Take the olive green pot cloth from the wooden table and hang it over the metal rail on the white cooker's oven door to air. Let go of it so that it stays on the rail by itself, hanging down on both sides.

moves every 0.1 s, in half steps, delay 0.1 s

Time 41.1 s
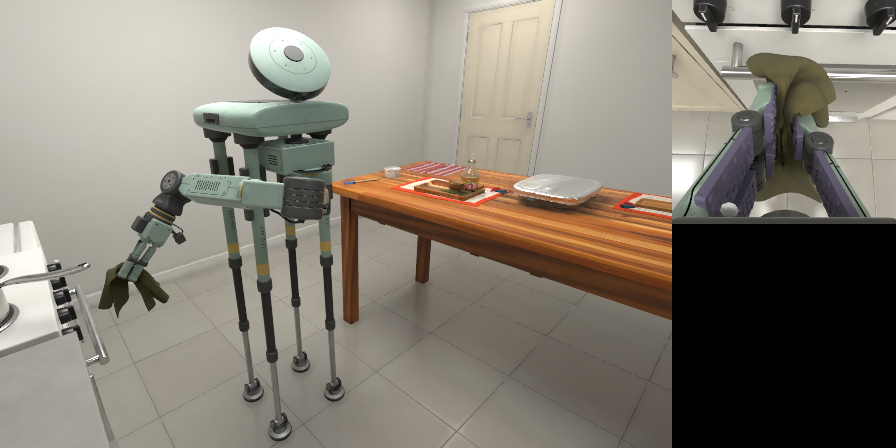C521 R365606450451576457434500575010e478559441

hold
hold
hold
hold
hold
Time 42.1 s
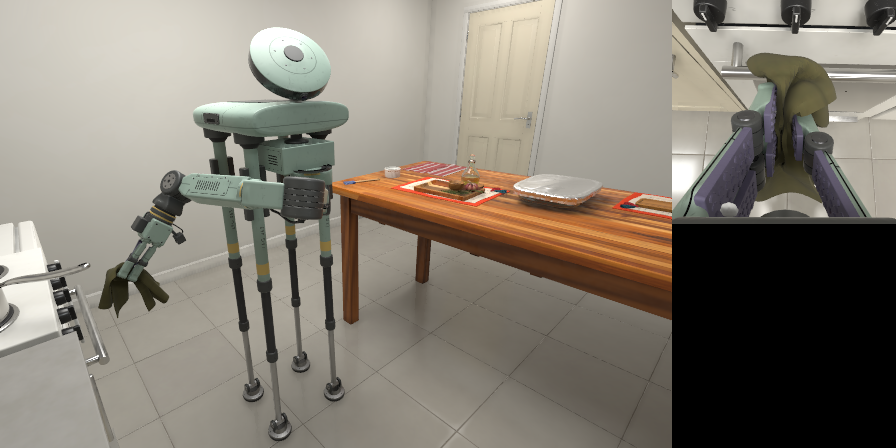C521 R364606450451576457434500575010e478559441

R432520514e430506502
R422522514e422506506
R420522505500502500500e424512508
R427518491e439516507
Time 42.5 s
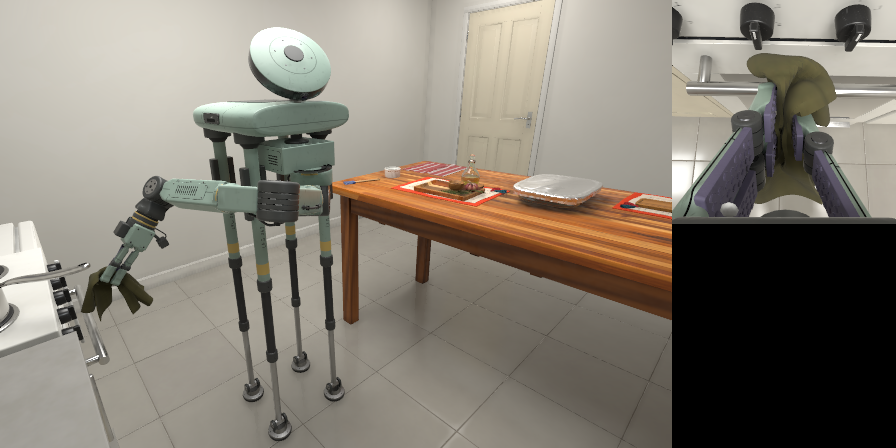C521 R349611453451576458435500576010e464561441

R437512473e454516506
R449512464e467516504
R462524469e476518503
R474536477
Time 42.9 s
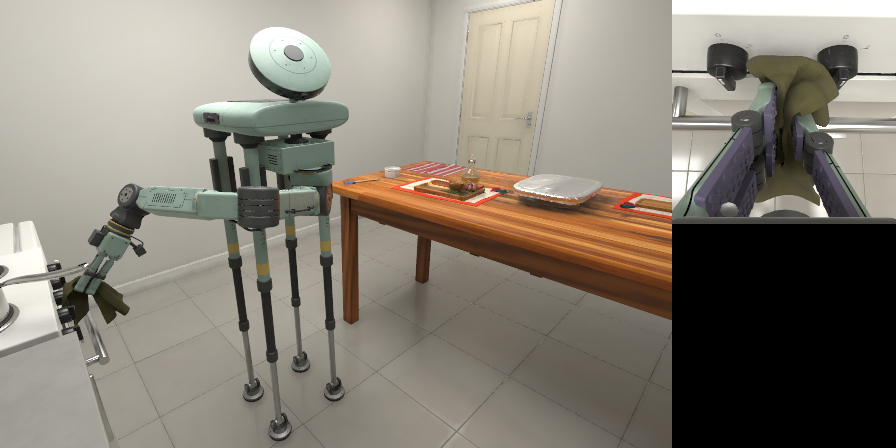C521 R336614447451577458435500576010e452564443

R489544490
R499550497
R502552501
R502552501e501520496
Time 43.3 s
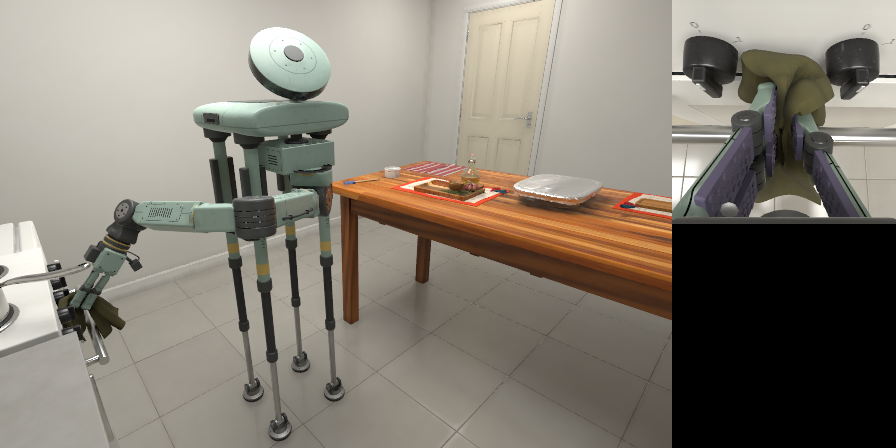C521 R334626445451576458435500576010e449572442

R502546501
R501538503
R501522503
R500508500
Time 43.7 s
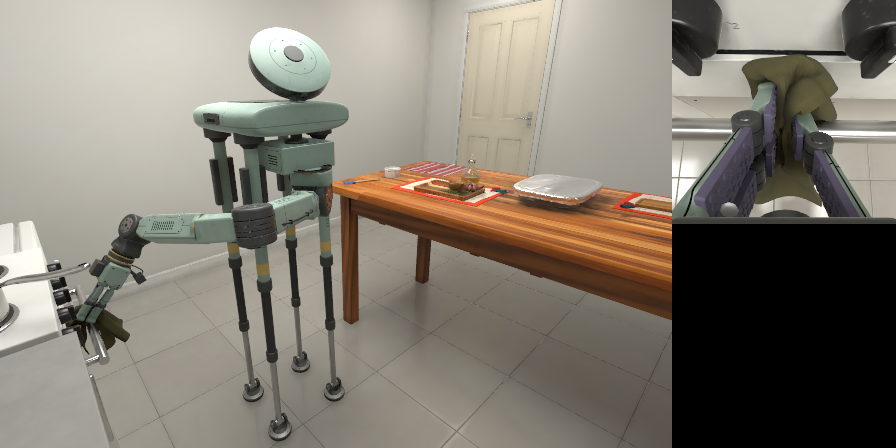C521 R334634446451576458435500576010e449575442

hold
hold
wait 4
R500500500500502500540
R500500500500500500540
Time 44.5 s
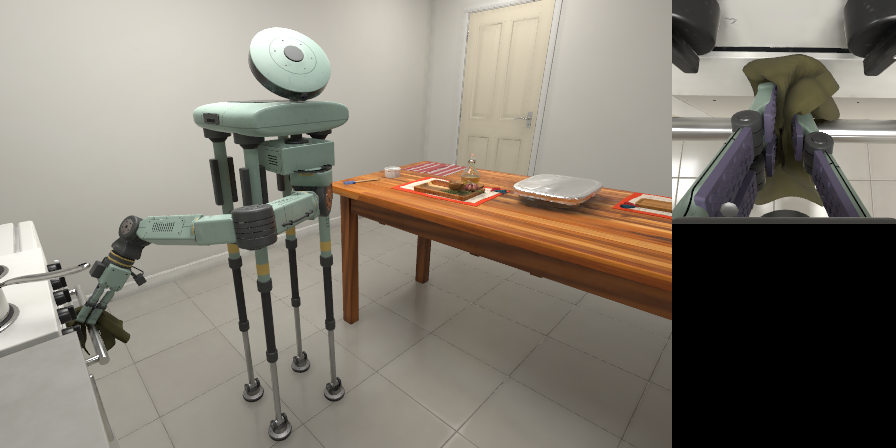C521 R334634446451576458435500576010e449575442

R500500500500500500540
R500500500500500500540
R500500500500500500540
R500500500500500500540
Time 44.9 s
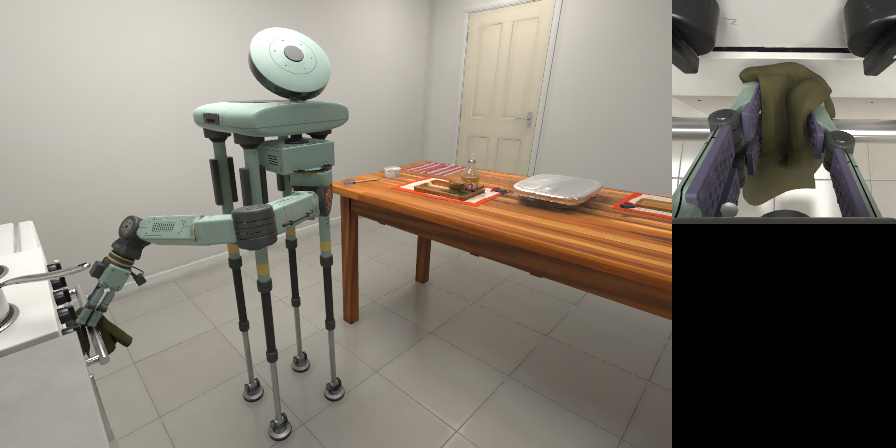C521 R334634446451576458435500576037e449575442

R500500500500500500534
hold
hold
hold
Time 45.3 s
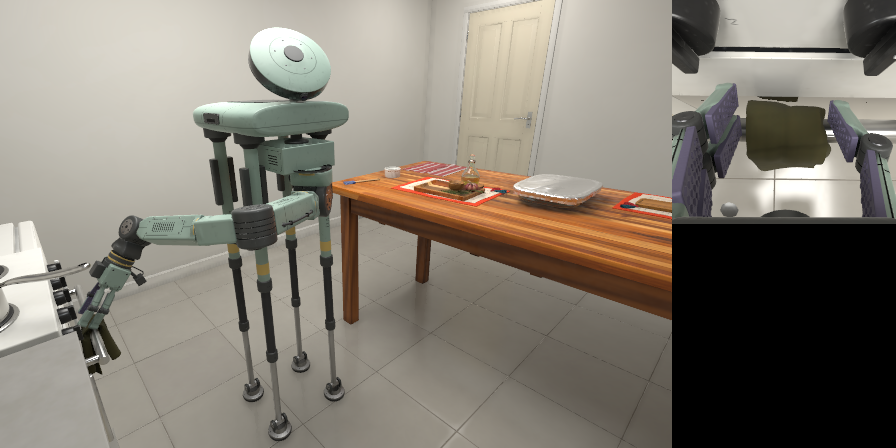C521 R334634446451576458435500576075e449575442

R500500500500500500540
R504488506500500500540
R515468513500500500540
R523454520500500500535e517468499
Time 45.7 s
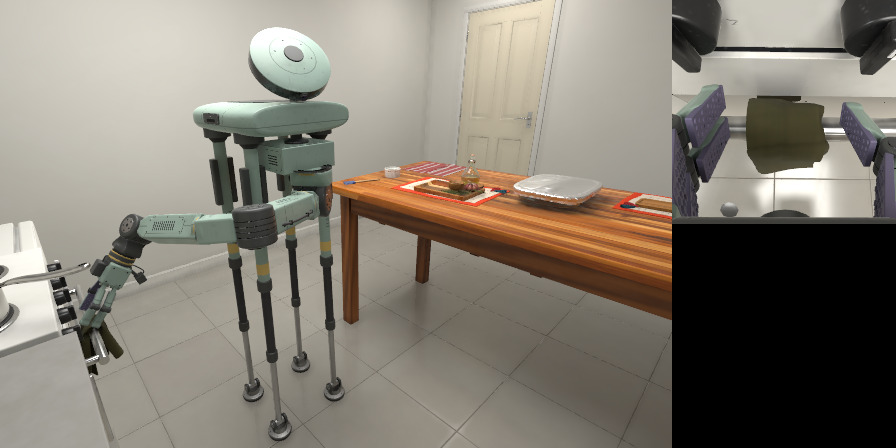C521 R335632447451576458435500576089e449575442

R530450525e523462499
R541450535e528466499
R556446548e534466499
R559450551e535462501
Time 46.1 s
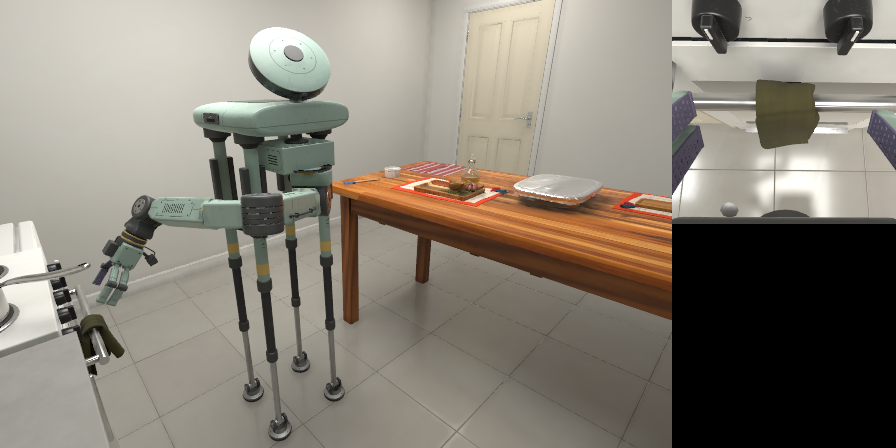C521 R345619455450576458435500576120e457566442

R558456548e533464502
R548462541e527472502
R536472533e516480503
R520486517
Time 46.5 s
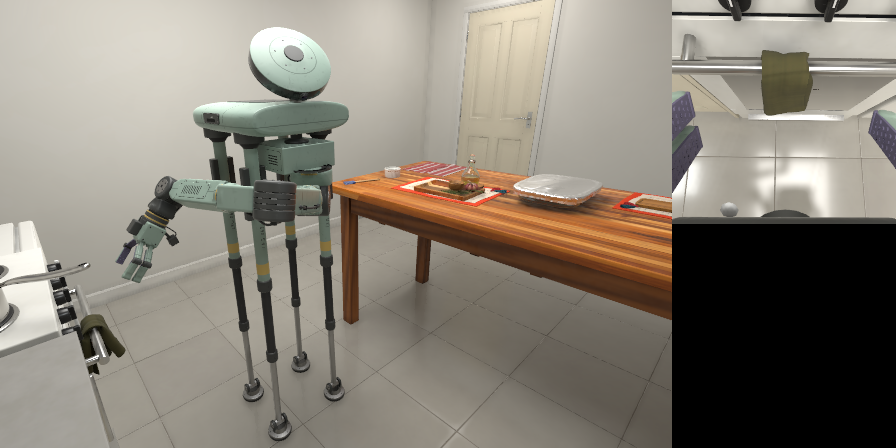C521 R355612463450576458435500576120e462560442

R508496507
hold
hold
hold
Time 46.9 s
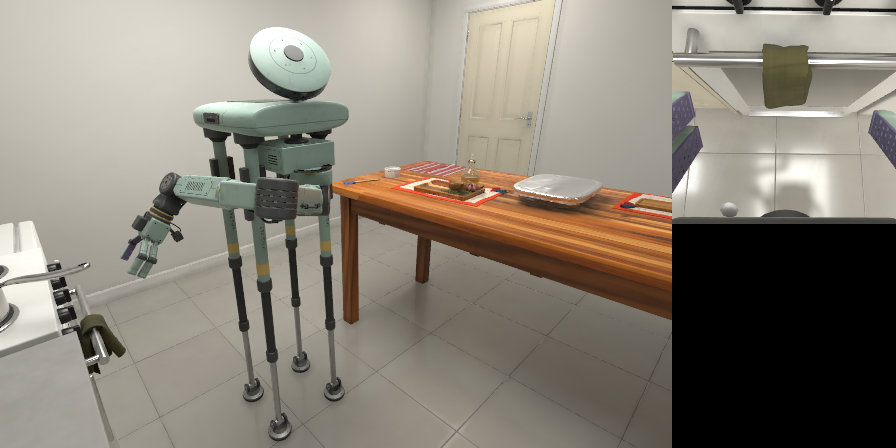C521 R357611465451576458435500576120e463559442

hold
hold
hold
hold
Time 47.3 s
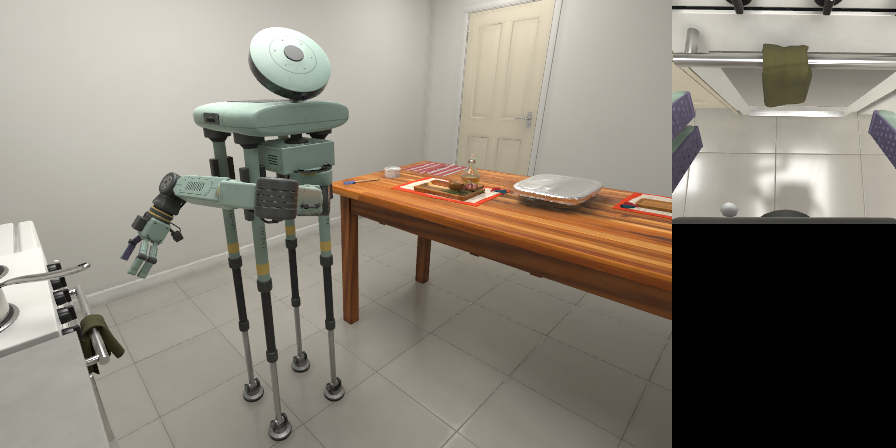C521 R356611465451576458435500576120e463559442

hold
hold
hold
hold
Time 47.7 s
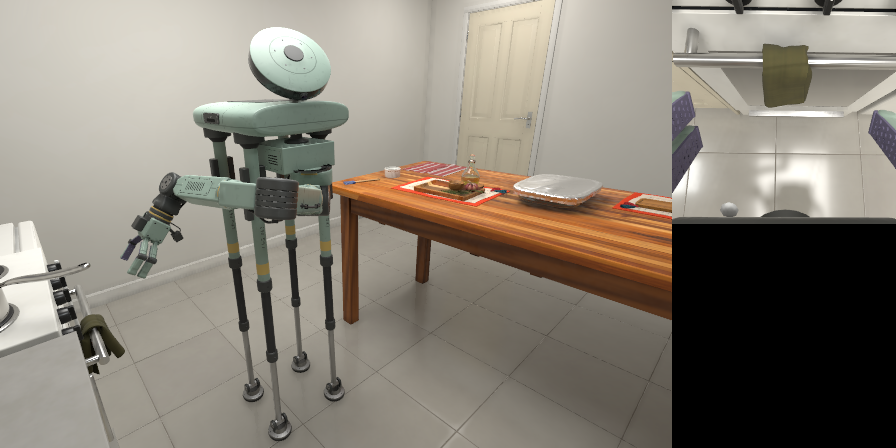C521 R356611465451576458435500576120e463559442

done
